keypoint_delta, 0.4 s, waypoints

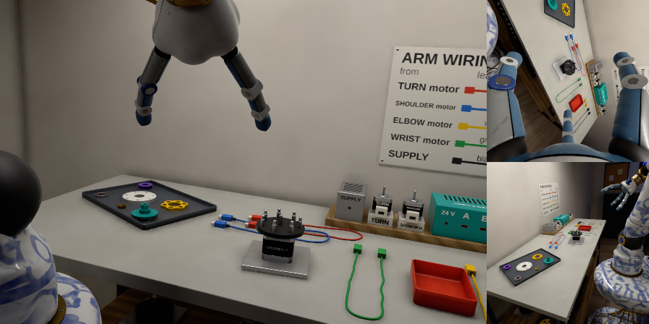R -44 22 501, 6 65 76, 87 -40 28, 142, tips 0 -82 147, 71 41 147, -71 41 147. Base. Camera 346, 1 21 98, 100 -6 0

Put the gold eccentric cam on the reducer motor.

R501500499499500499499500499 B521513500
